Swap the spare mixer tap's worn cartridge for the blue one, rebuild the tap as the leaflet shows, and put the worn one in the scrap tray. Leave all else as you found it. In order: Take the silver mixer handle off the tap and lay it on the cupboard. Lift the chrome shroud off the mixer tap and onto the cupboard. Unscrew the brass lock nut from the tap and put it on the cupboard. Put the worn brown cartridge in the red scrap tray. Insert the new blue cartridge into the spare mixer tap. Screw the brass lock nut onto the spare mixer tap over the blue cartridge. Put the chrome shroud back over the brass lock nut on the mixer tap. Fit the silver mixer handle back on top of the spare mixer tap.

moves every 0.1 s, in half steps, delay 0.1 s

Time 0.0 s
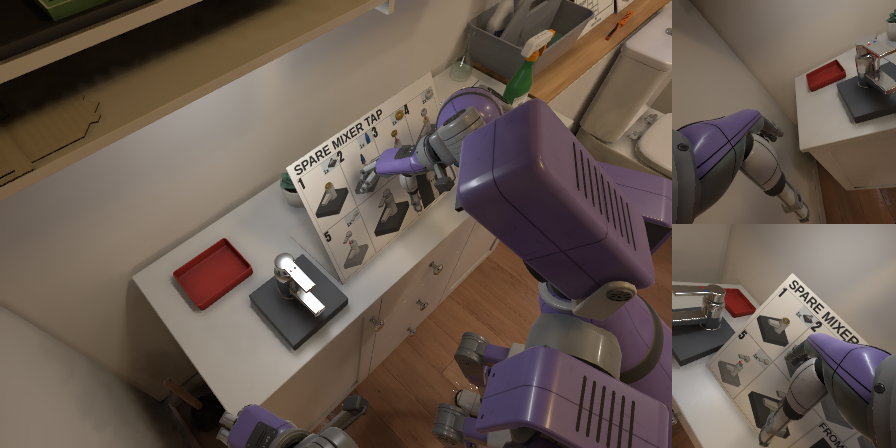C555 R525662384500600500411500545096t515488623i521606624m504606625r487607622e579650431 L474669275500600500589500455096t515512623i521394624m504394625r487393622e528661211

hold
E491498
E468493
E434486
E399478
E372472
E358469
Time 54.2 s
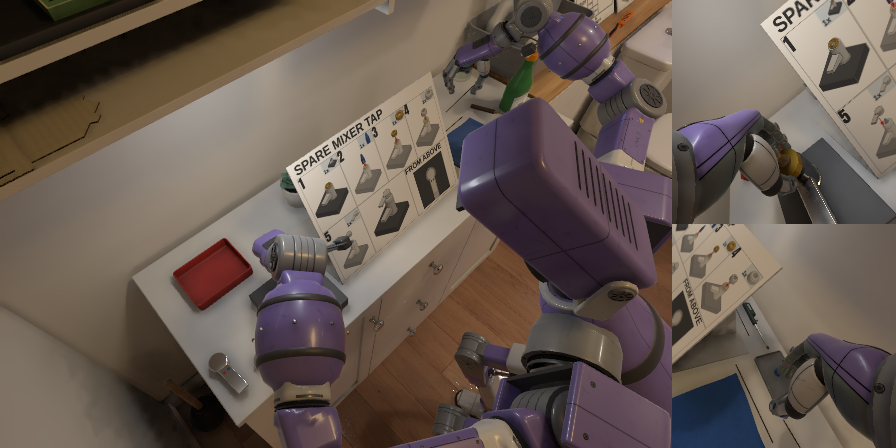C555 R580666475500600500402500521038t515520624i524573626m507574625r490540566e655645428 L473675350501600500573500431037t514480624i524429625m506429625r490458556e496631258

L501500502498380501500e499460584
L499500502499380502500i499505499
L499500502499380502500
L499500502498386501500e510484609
L499500502498420501500
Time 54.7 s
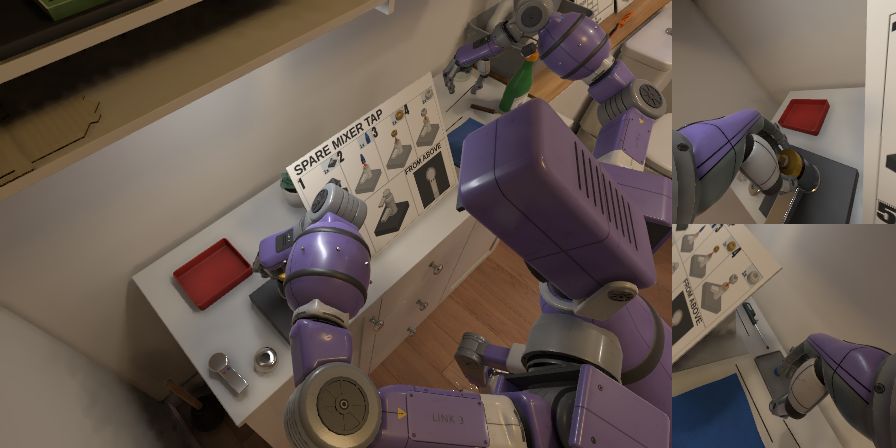C555 R580666475500600500402500521038t515520624i524573626m507574625r490540566e655645428 L473675350500600501596499527036t514480624i524429625m506428625r490457556e497624281

L499500502498462501500
hold
Lt505488498m500504499
Lt505490498i499504499
Lt502496500i500501500m500502500
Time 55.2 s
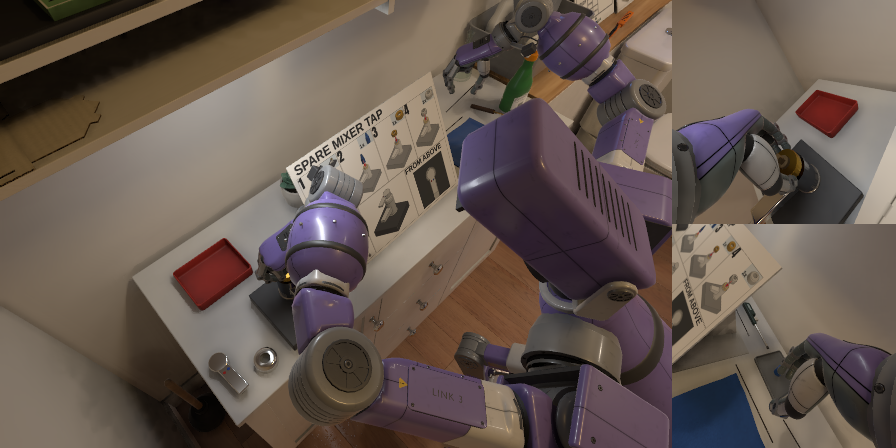C555 R580666475500600500402500521038t515520624i524573626m507574625r490540566e655646428 L473675350500600501590500543036t514480624i524429625m506428625r490457556e497624285

L498500501498502499500t499500500i500499500m500499500
L498500501498504499500t499501500i500499500
L498500501500506500500t500501500i500498500m500498500
L500500500500510500500t500502500i500497500m500497500
L500500500500518500500t501504500i500495500m500495500
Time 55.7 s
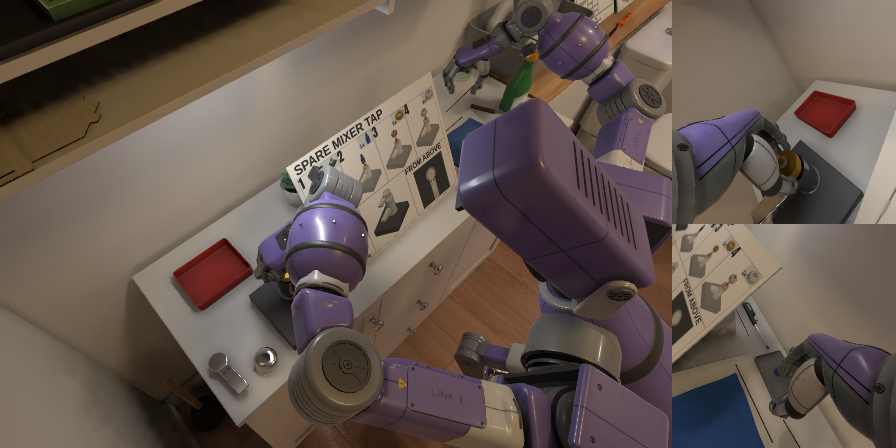C555 R580666475500600500402500521038t515520624i524573626m507574625r490540566e655646428 L472675350500600500592500539041t513483624i524427625m506426625r490457556e497624284

L500500500500548500500t501505500i500494500m500495500r500502505
L500502500499584498500t501503500r500501505
L499502498499606498500r500500506e493516402
L499500498500612500500r500501506
L500498500502612499500i500499500
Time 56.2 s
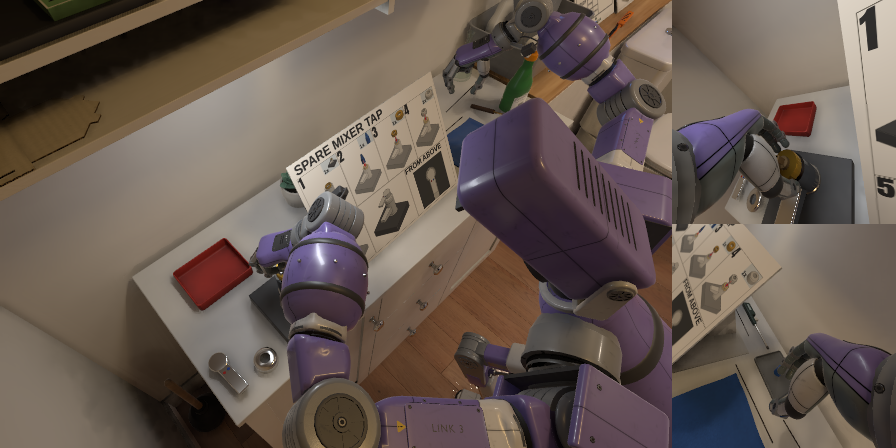C555 R580666475500600500402500521038t515520624i524573626m507574625r490540566e655645428 L472675350500600499595500470051t514486624i524421625m506421625r490458563e496627267

L500500500502614499500t501500500e504532424
L499500498502608499500r500500501
L499498498502606499500r500500501
L498500501502602499500
L496500501502602499500
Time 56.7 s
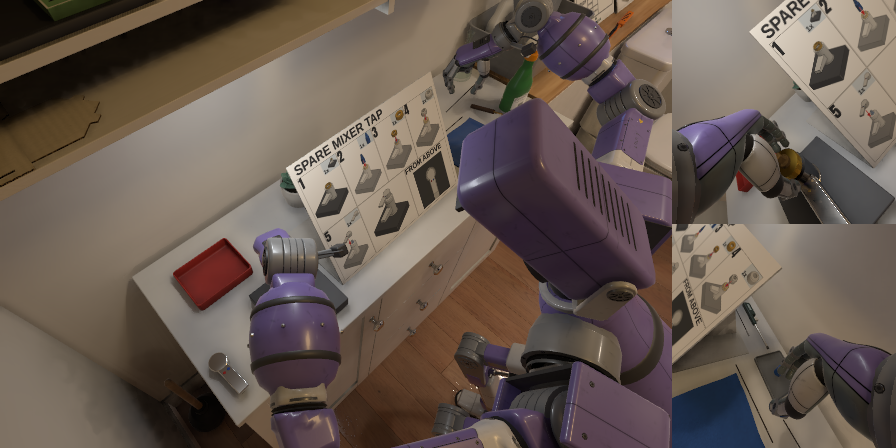C555 R580666475500600500402500521038t515520624i524573626m507574625r490540566e655646428 L473675350500600499530499405051t515486624i524420625m506421625r490460566e496636255

L498500501501602498500
L500500500499610498500e485528566
L502500501502594499500
L502500501502552499500
L500502500
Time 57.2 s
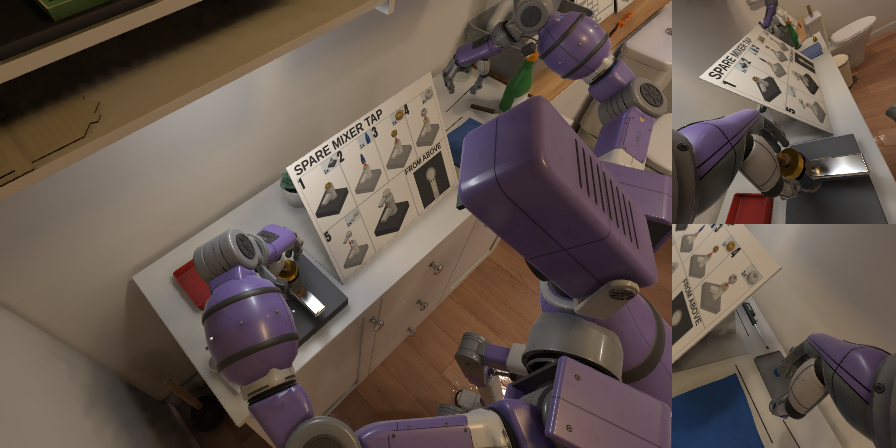C555 R579666475500600500402500521038t515520624i524573626m507574625r490540566e655645428 L473675350500600501455501411051t515486624i524420625m506421625r490460566e493642267

hold
hold
Lt500495500i500505500m501504500
hold
Lt500495500i500505500m500504500
Lt500496500i500504500m500504500
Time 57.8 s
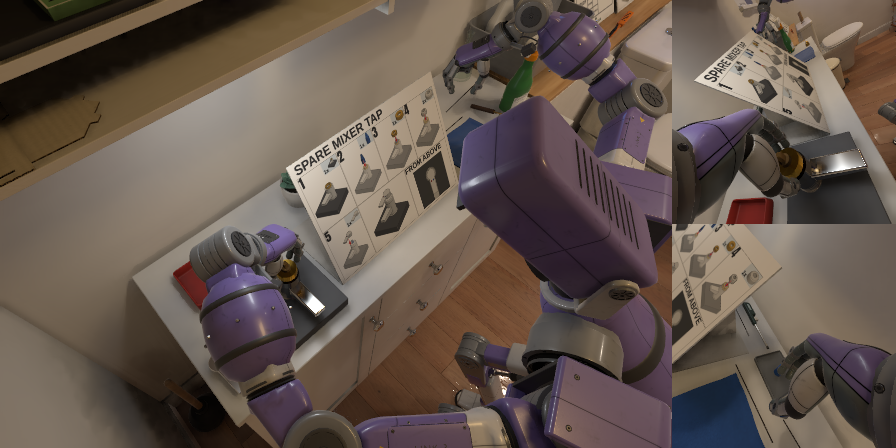C555 R580666475500600500402500521038t515520624i524573626m507574625r490540566e655645428 L472675350500600500455500411043t515483624i524425625m507424625r490460566e493642268

Lt500496500i500504500m500504500
Lt500495499i500502500m500502500
Lt501482496i499508499m500507498r500500498
Lt502472492i498513497m499511496r500500497
L500500500500480500500t502475493
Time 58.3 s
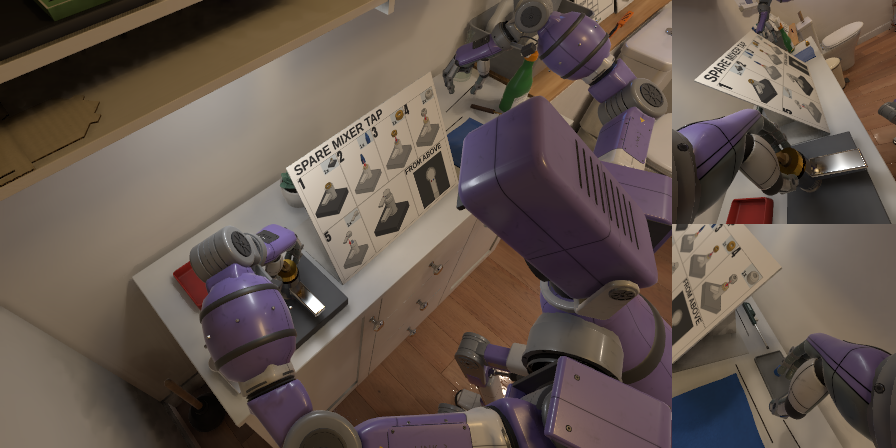C555 R579666475500600500402500521038t515520624i524573626m507574625r490540566e655645428 L472675350500600500455500411035t515478624i524427625m506429624r490460564e493642268

L500498500498436501500t502478494m500510497r500500497e508480448
L500498500498402501500t502481495i499510498m500507498r500500497
L502498499501392502500t502486497i499508499m500505499
L502498501502396501500r500500497
L501500502502396499500t502488498i499507499m500504499e511460487
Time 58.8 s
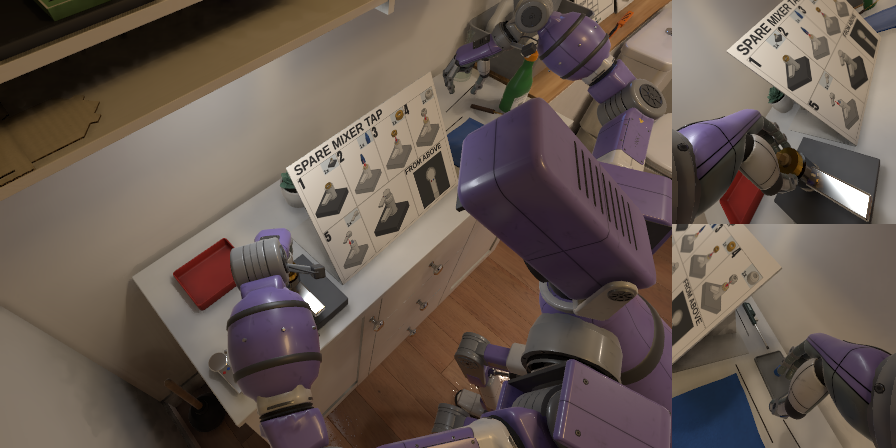C555 R580666475500600500402500521038t515520624i524573626m507574625r490540566e655645428 L472675350499600499527499404035t514479624i524428625m506429624r490460560e496636255

L501500502502396499500t502490498i499505499m500503499r500499497e503474510
L501500502500392500500t502491499m500502500
L501500502500386500500t503492499i500504499r500499498
L499500502500382500500r500499499
L501500502500382500500t504491499r500499499e501466599
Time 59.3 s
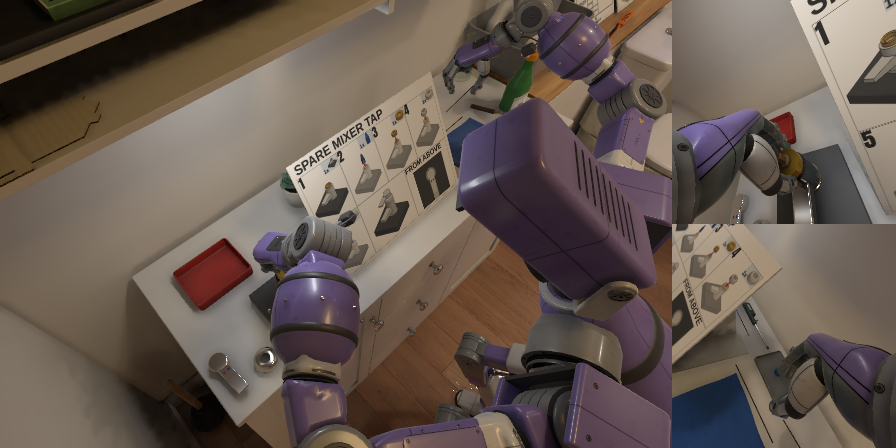C555 R580666475500600500402500521038t515520624i524573626m507574625r490540566e655645428 L473675350500600501595500467036t513480624i524429625m506429625r490458557e496629265

L499500502498382501500i499503500m500501500e509460607
L499500502498386501500
L499500502498418501500
L501500502498462499500t505491499i500502500
Lt506492499r500500501
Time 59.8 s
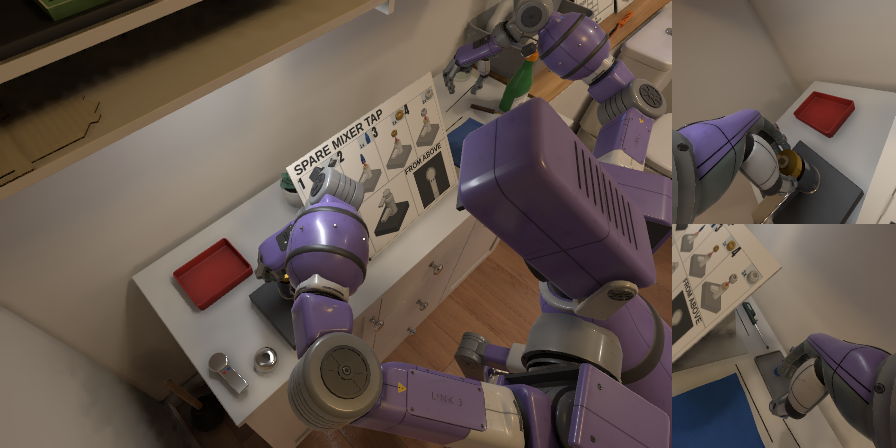C555 R580666475500600500402500521038t515520624i524573626m507574625r490540566e655645428 L473675350500600501591500542037t513481624i523429626m506429625r490458556e497624285

Lt505493499
L500500500500500500500t504494499i500502499m500500499r500500502
Lr500501502
hold
Lm500501500r500501501
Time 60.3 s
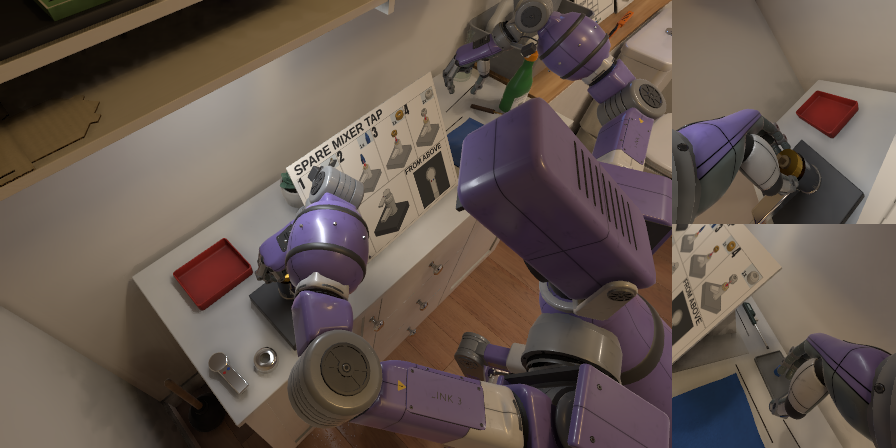C555 R580666475500600500402500521038t515520624i524573626m507574625r490540566e655645428 L473675350499600501591500543037t514481624i524428625m506428625r490459559e497624285

Lr500500501
L499500502t502497500i500501500
L497500503498502499500t500501500i500499500m500500499r500500499
Lm500499500r500500499
L500502500498504499500t500501500i500498500m500498500
L500502500499508498500t501501500i500497500m500497500
L500502500499516498500t501503500i500496500m500496500
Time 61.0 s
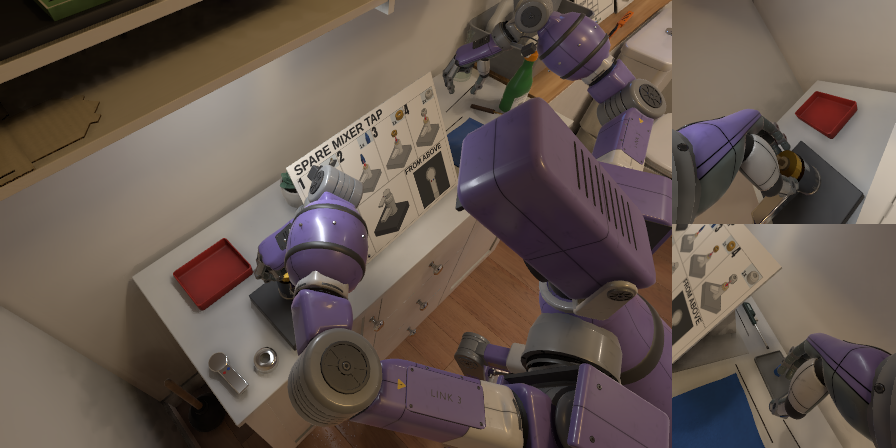C555 R580666475500600500402500521038t515520624i524573626m507574625r490540566e655645428 L472675350499600500592501540041t514483624i524427625m506427625r490459559e497624285

L500500500499542498500t501505500i500494500m500494500r500501503
L500500500500578500500t501503500m500495501r500501505e493506431
L501500498500602500500r500501506
L501500498500610500500e497522401
L500500500500612500500t500499500
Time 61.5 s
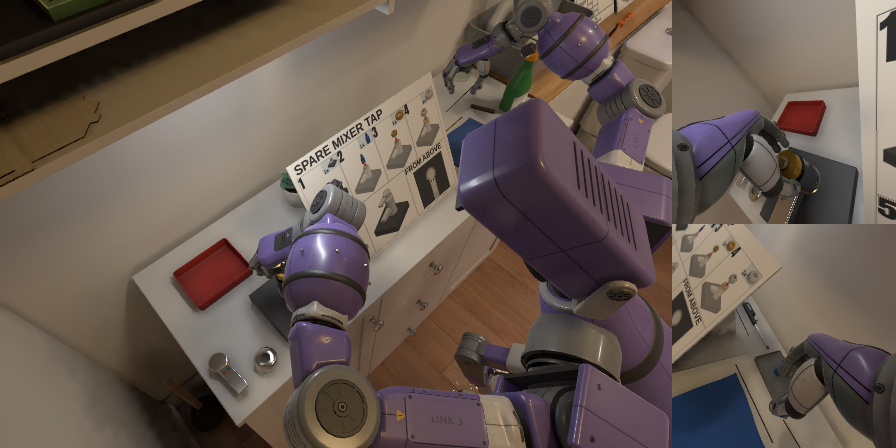C555 R580666475500600500402500521038t515520624i524573626m507574625r490540566e655646428 L473675350500600499599500483051t515487624i524421625m506421625r490460564e496627268

L500500500502614499500r500500501
L499500498501610498500r500500501e504534439
L498500499501606498500
L498500501502602499500
L498500501502602499500
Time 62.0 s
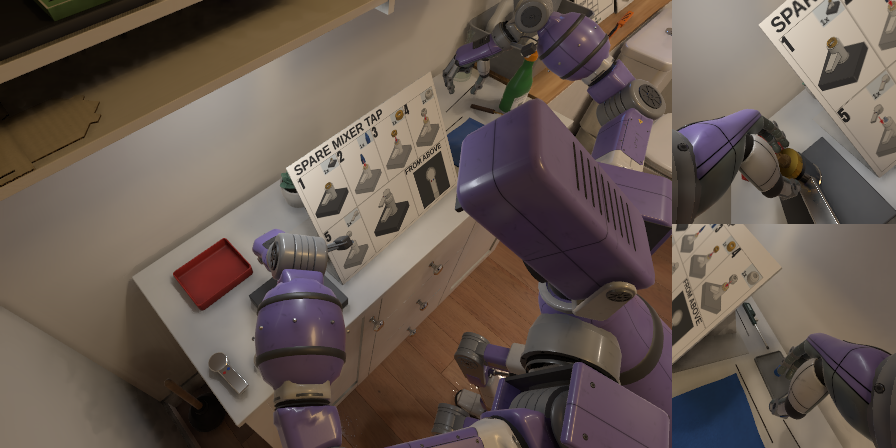C555 R580666475500600500402500521038t515520624i524573626m507574625r490540566e655646428 L473675350500600499543499410051t515486624i524420625m506420625r490460566e496636255

L498500501501604498500
L500500500499610498500e486526560
L502502501502598499500
L502500501502560499500
hold
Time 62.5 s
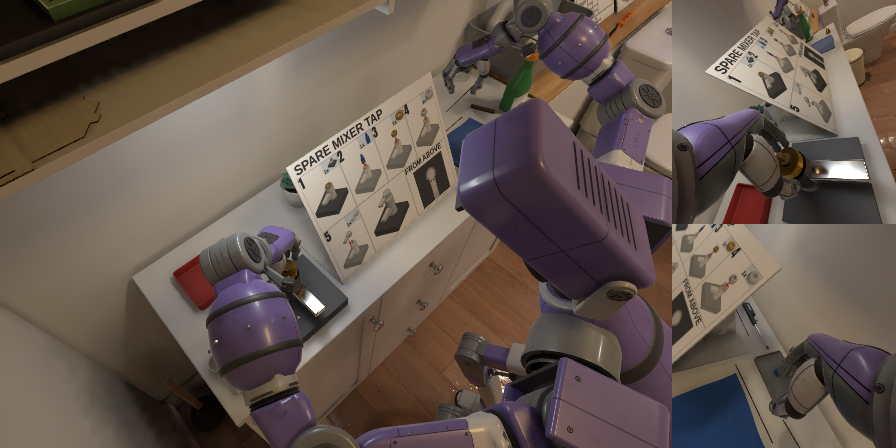C555 R579666475500600500402500521038t515520624i524573626m507574625r490540566e655645428 L473675350500600501458501409051t515486624i524420625m506420625r490460566e493642267

hold
L500500500
Lt500496500i500504500m500504500
Lt500495500i500505500m500505500
Lt500495500i500505500m500505500
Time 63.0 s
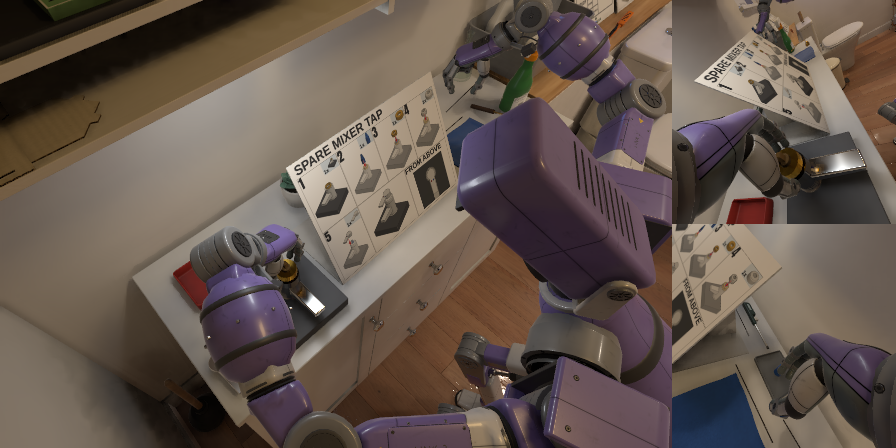C555 R580666475500600500402500521038t515520624i524573626m507574625r490540566e655645428 L473675350500600500455500411045t515483625i524423625m506424625r490460566e493642268

Lt500496500i500505500m500505500
Lt500499500i500501500m500501500
Lt501489498i500505499m500505498r500500499
Lt502477495i499510498m500510497r500500497
Lt502472492i499513497m500513496
L500498500500488500500t502476494i499511498m500511497r500500497
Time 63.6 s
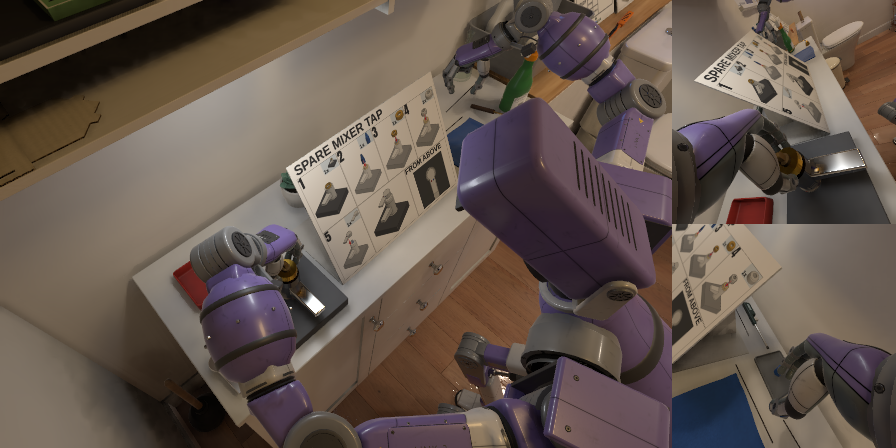C555 R579666475500600500402500521038t515520624i524573626m507574625r490540566e655645428 L472675350500600500455500411035t515478624i524427625m506428625r490460563e493642268

L500498500500446500500t502478494i499512498r500500497
L500498500500406500500t502482496i498509499m500509498e512476432
L500498500500392500500t502489498i499505499m500505499r500500497
L500498500500396500500t502491498m500504499r500499497
L501500502502398499500t502492498i499504499e512460482
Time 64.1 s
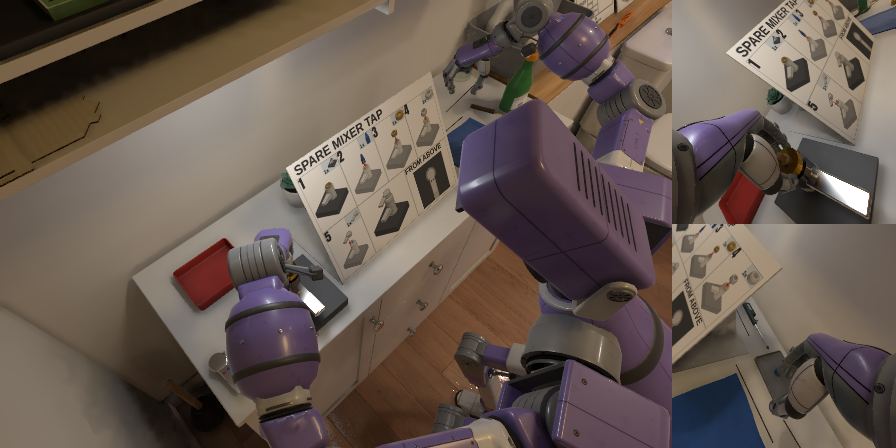C555 R580666475500600500402500521038t515520624i524573626m507574625r490540566e655646428 L472675350500600499524499403036t515479624i524428625m506428625r490459559e496637256

L501500502502398499500m500503499r500499498
L501498502500394500500t502491499i499503500r500499498
L499500502500386500500t502487498i499505499m500504499e499458556
L499500502500384500500t502484497i499506499m499505499r500499499
L499500502500382500500t503484497e502462595
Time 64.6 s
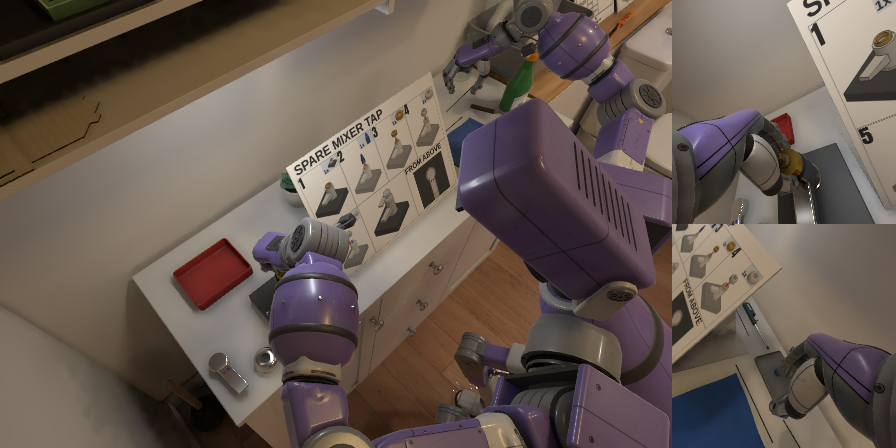C555 R580666475500600500402500521038t515520624i524573626m507574625r490540566e655645428 L473675350501600501593500463037t514481624i523429625m506429625r490458556e496627264

L499500502498380501500t503485497i500504499
L499500502498380501500m500504499
L499500502498408501500t504486498
L499500502498456501500t505487498i500503500
hold
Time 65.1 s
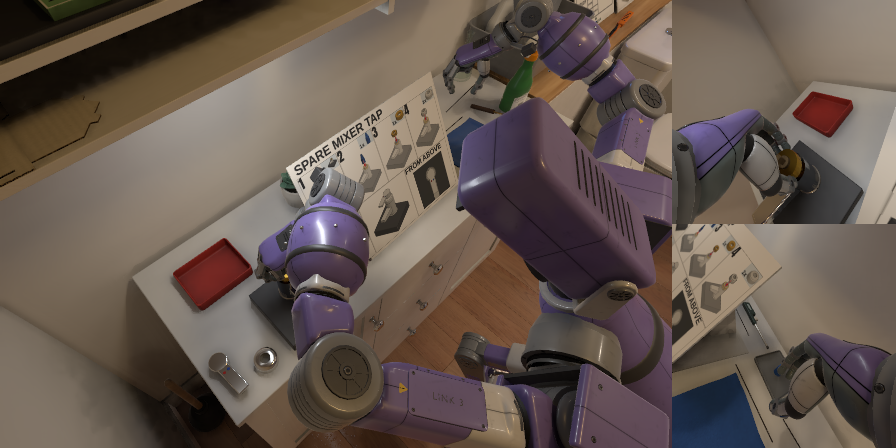C555 R580666475500600500402500521038t515520624i524573626m507574625r490540566e655645428 L473675350499600501591500542036t513480624i524429625m506429625r490457556e497623285

hold
L500500500500500500500t504488498i499502499m500503499
hold
hold
hold
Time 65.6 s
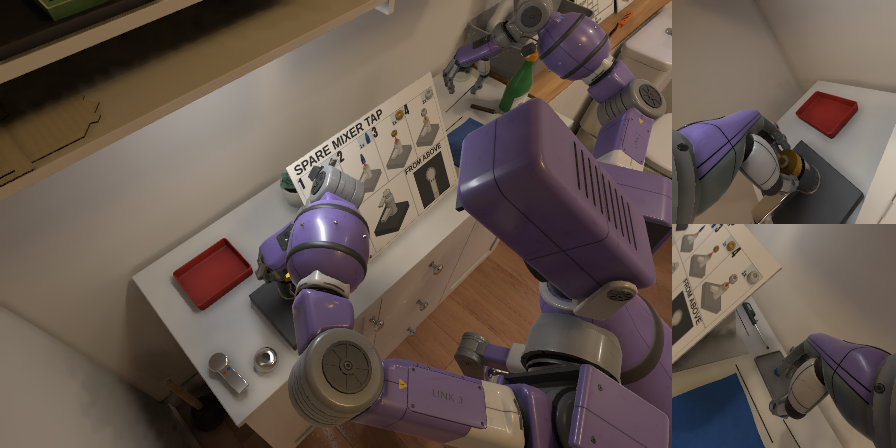C555 R580666475500600500402500521038t515520624i524573626m507574625r490540566e655645428 L473675350499600501591501542037t515480624i523429625m506429625r490457556e497623285

hold
L498500501t502494499i500502500m500502499
L496500501497502497500t500499500i500501500m500501500
Lt500501500i500499500m500499500
L498502501499504498500t500501500i500498500m500498500
L500502500500510500500t500501500i500497500m500497500
L500500500500524500500t500502500i500496500m500496500
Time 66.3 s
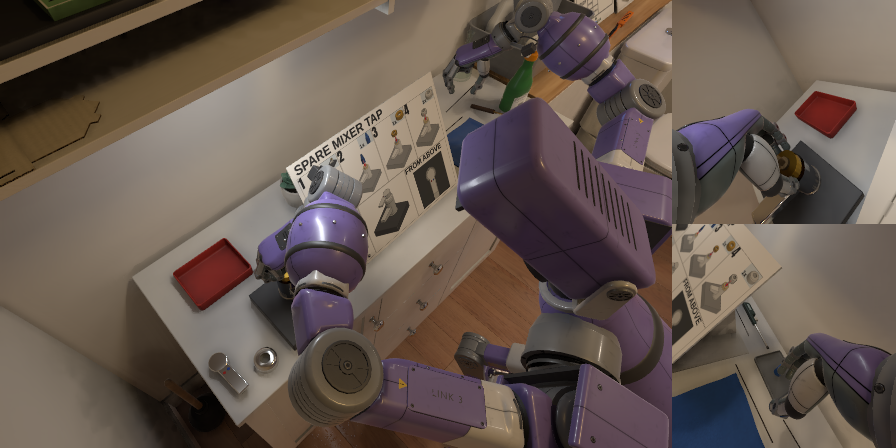C555 R580666475500600500402500521038t515520624i524573626m507574625r490540566e655645428 L472675350499600500592500539041t514483624i523427625m506427625r490457556e497624284

L500500500499558498500t501504500i500494500m500494500r500501503
L500500500499590498500r500501505e493508415
L501502498500606500500t501502500r500501505
L501500498500612500500i500498500m501498500r500501506
L502500499499614498500m501499500r500501505e502530410
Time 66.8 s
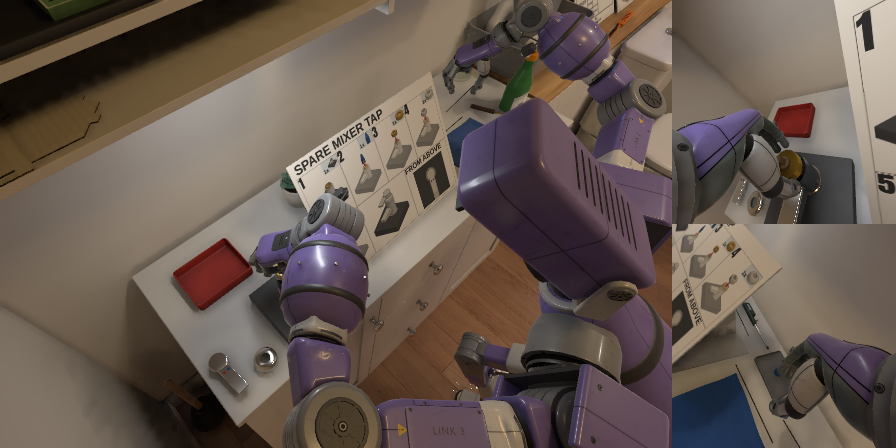C555 R580666475500600500402500521038t515520624i524573626m507574625r490540566e655645428 L472675350500600499594500466051t515487624i523421625m506421625r490459562e496627266

L500500500501612498500
L499500498502608499500t500499500
L498500499502604499500r500500501
L498500501502602499500
L498500501501602498500
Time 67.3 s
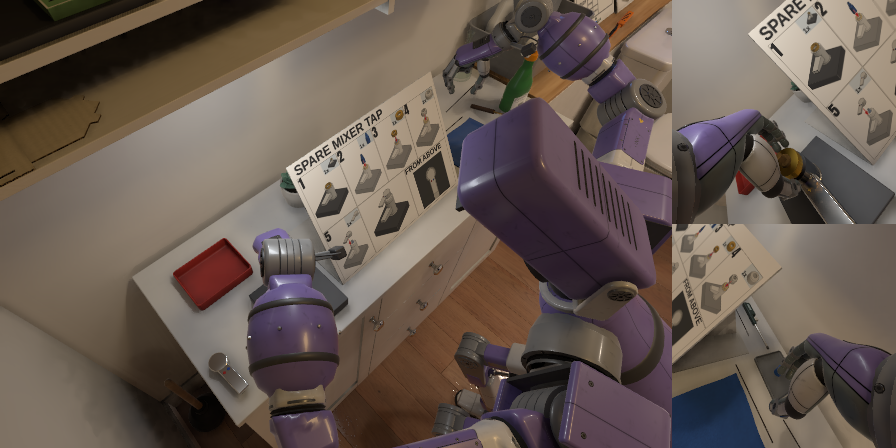C555 R580666475500600500402500521038t515520624i524573626m507574625r490540566e655645428 L472675350499600499527499404051t515486624i523420625m506420625r490460566e496636256

L500500500501604498500e486528546
L500500500502608499500
L501500502502586499500
L501500502500542500500
hold
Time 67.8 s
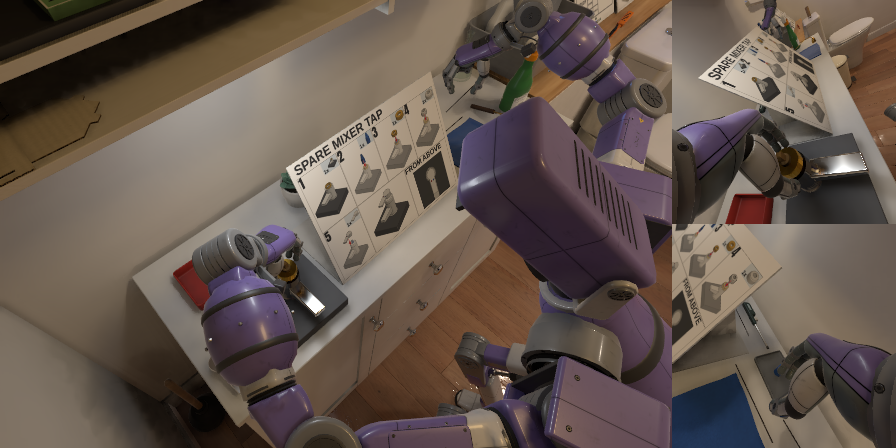C555 R579666475500600500402500521038t515520624i524573626m507574625r490540566e655645428 L472675350500600501455501411051t515486624i523420625m506420625r490460566e493642267

hold
L500502500500500500500
Lt500494500i500506500m500506500
Lt500490500i500510500m500510500
Lt500489499i500504500m500504499r500500499
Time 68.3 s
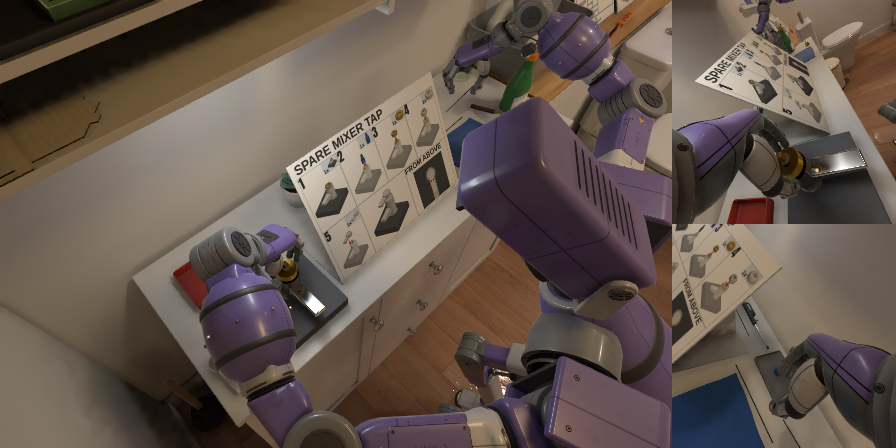C555 R580666475500600500402500521038t515520624i524573626m507574625r490540566e655645428 L472675350500600500454500411041t515481625i523425625m506425625r490460566e493642268

Lt500499500i500499500m500501500r500501500
Lt500493499i500503500m500503500
Lt501479494i499512498m499512497r500500498
Lt503464488i498520496m499518494r500500497
Lt504463486i498520495m499518493r500500497
L500500500500472500500t503465487m500517494r500500497
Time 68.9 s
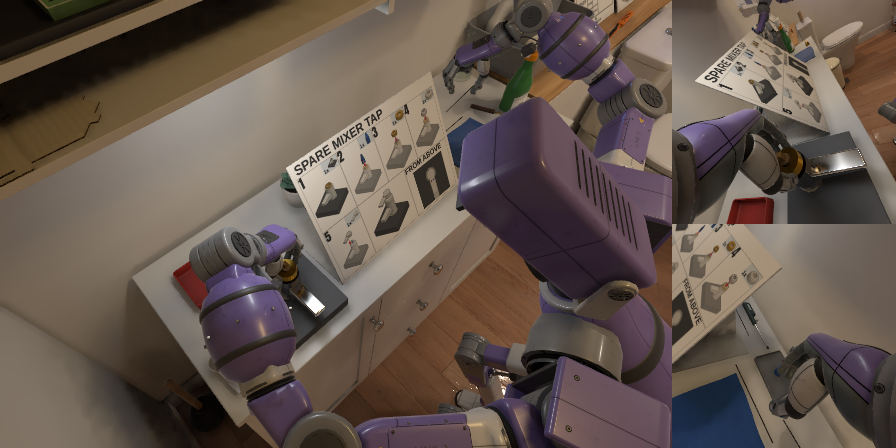C555 R580666475500600500402500521038t515520624i524573626m507574625r490540566e655645428 L472675350500600500454500411034t515477624i524427625m506429625r490460563e493642268

L500500500498426501500t503468489i498518496m500515495r500500497e509478443
L500498500500398500500t502472491i498515497m500513496r500500497
L500500500502394499500t502476493i498513497m500511497r500500497
L500500500502398499500t502482496i498510498m500508498r500499497
L501498502500398500500t502485496i498508498m500506498
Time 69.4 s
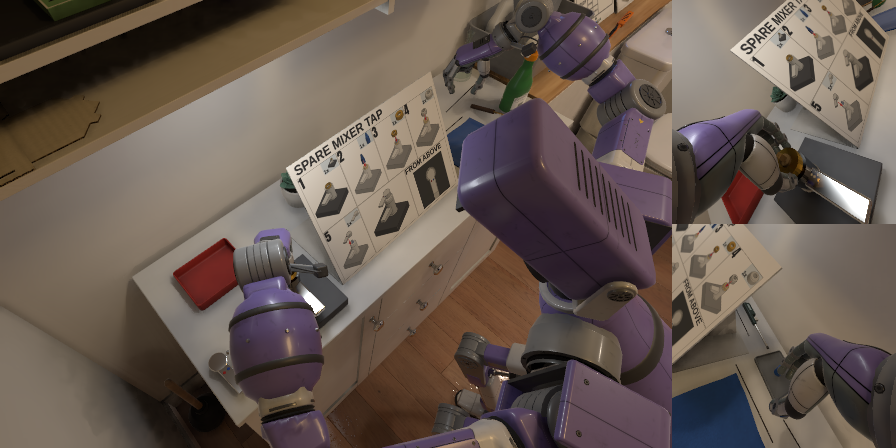C555 R580666475500600500402500521038t515520624i524573626m507574625r490540566e655646428 L472675350500600500531500405035t514478624i524428625m506429625r490460558e496635255

L501498502500396500500t502487498i499507499m500505499r500499498e507452517
L501496502500392500500t503488498i499506499r500499499
L500496500500384500500t504484497i499507499r500499499
L499496502500384500500t504482496m500507498r500499499e501460585
L499494502500380500500m500506498r500499499
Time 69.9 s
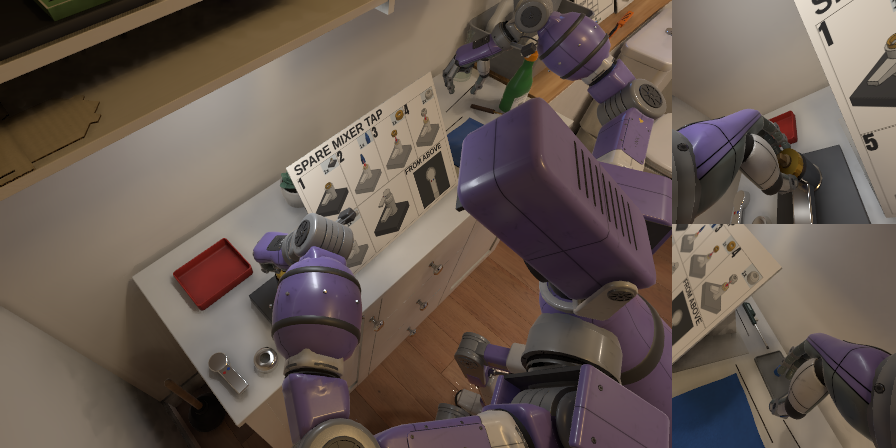C555 R580666475500600500402500521038t515520624i524573626m507574625r490540566e655645428 L473674350501600500598499481036t514480625i524428625m506430625r490458556e497625266

L499494502498380501500t504483496
L499494502498390501500e511484605
L499496502498426501500
hold
Lt504481496i499508498m500507498
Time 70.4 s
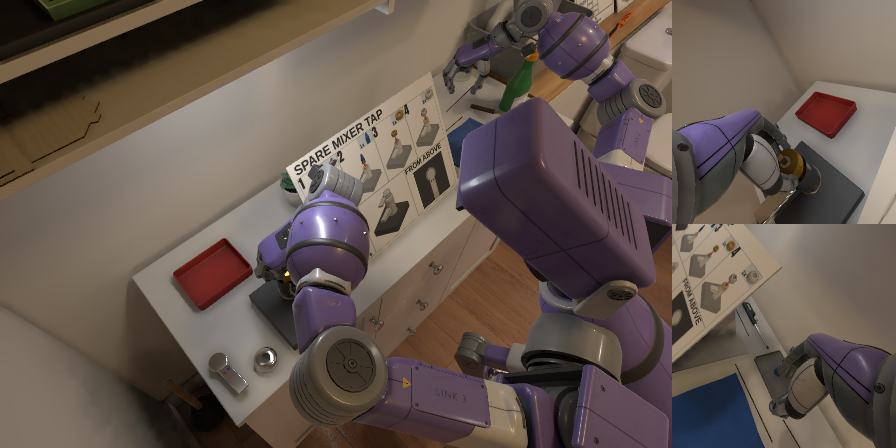C555 R580666475500600500402500521038t515520624i524573626m507574625r490540566e655645428 L473674350500600500591500542036t514479624i524428625m506430625r490457556e498621285

hold
L499498502t504480496r500499500
L499486502
L499470502t504480495
L499448502
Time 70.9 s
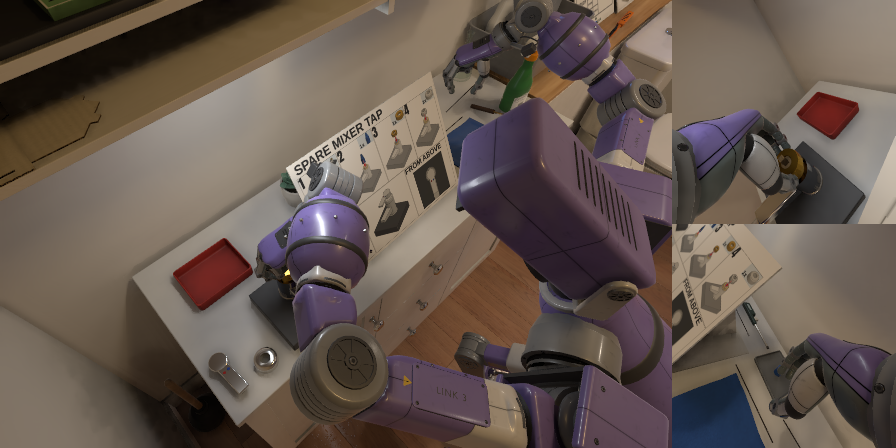C555 R580666475500600500402500521038t515520624i524573626m507574625r490540566e655645428 L472671350499600500591500542035t516479625i524428625m506430625r490457556e499620285

L498436499
L477432486t501481496i499511498
L449442473500502500500t501481495m500508497
L422470460500504500500t500480495e499494467
L405498450500506500500e492508463
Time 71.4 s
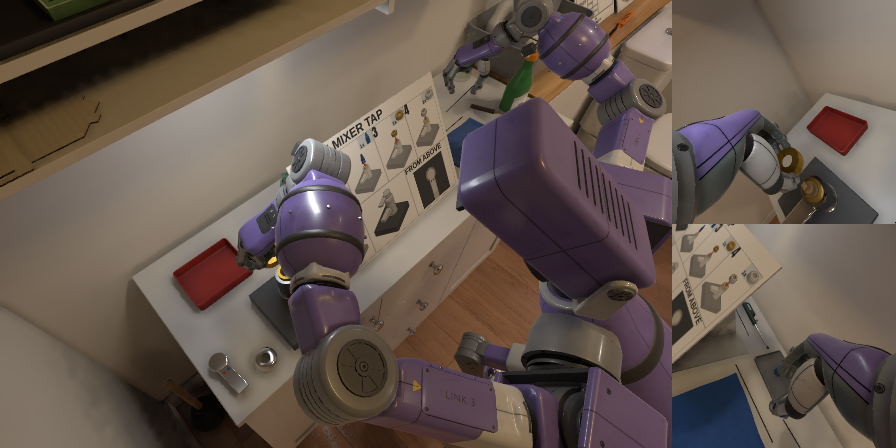C555 R580666475500600500402500521038t515520624i524573626m507574625r490540566e655645428 L461657344500600500591500541035t516478624i524427625m506430625r490457556e500616282

L397516446500506500500e489520460
L400524447500506500500e487526468
L405540450501506502500e485532475
L415558455501506502500e485536477
L432580465
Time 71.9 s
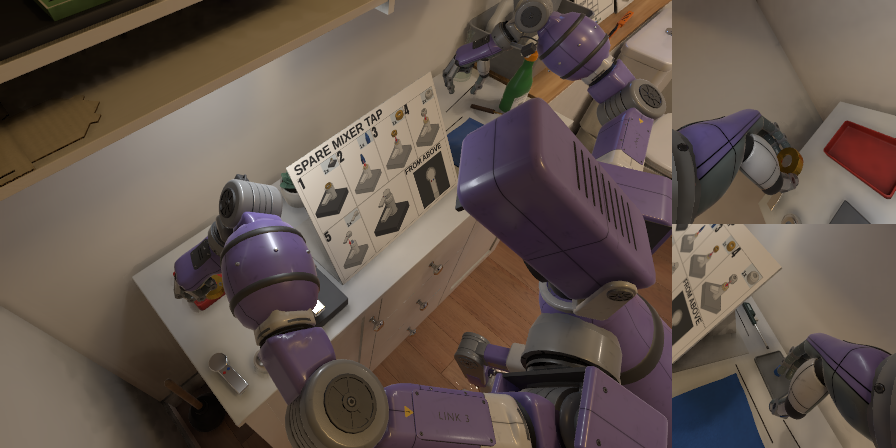C555 R580666475500600500402500521038t515520624i524573626m507574625r490540566e655645428 L439665332500600500593500536035t516478624i524427625m506429625r490457556e497623274

L454596478
L476602488
L490596494
L498584499e495534497
L500574500e494528502
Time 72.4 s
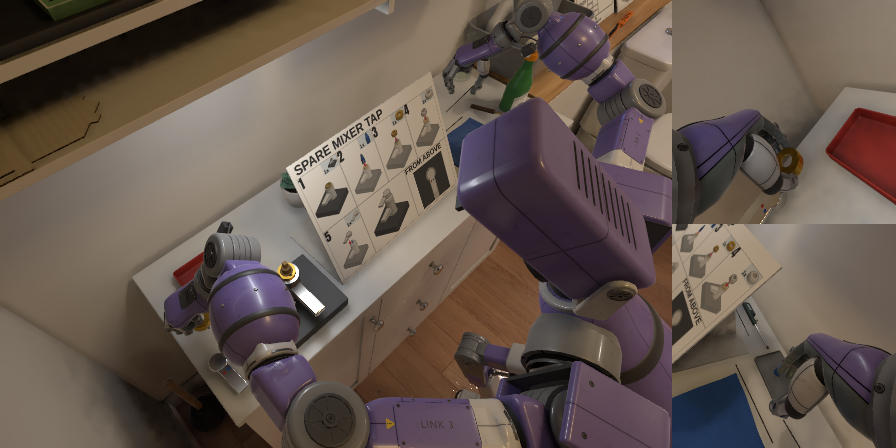C555 R580666475500600500402500521038t515520624i524573626m507574625r490540566e655645428 L432689328500600500593500536035t516478624i524427625m506429625r490457556e494634272

L502562501e496524501
L502552501e497520503
L501536502e497514505
L500528500
L500514500
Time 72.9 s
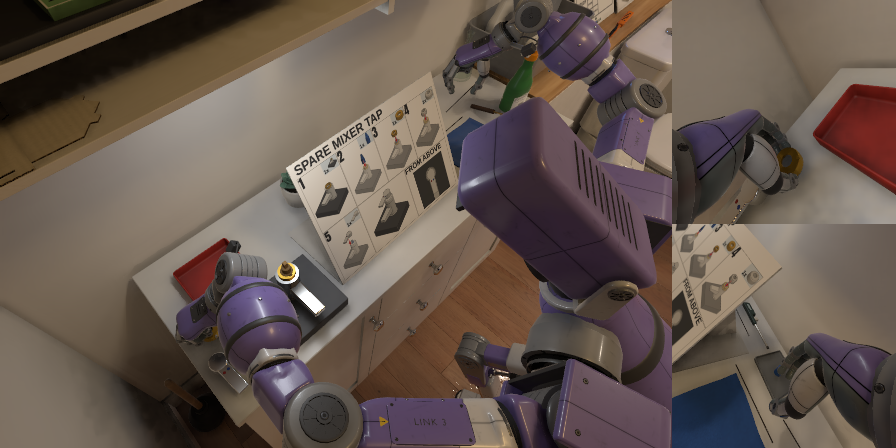C555 R580666475500600500402500521038t515520624i524573626m507574625r490540566e655645428 L432701329500600500593500536035t516478624i524427625m506429625r490457556e493639272

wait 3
Lt501490498i499506499m500504499
L500500500500502500500t500499500i500501500m500501500
Lt500501500i500499500m500499500
L500498500500502500500t500501500i500498500m500498500
Lt500501500i500497500m500497500
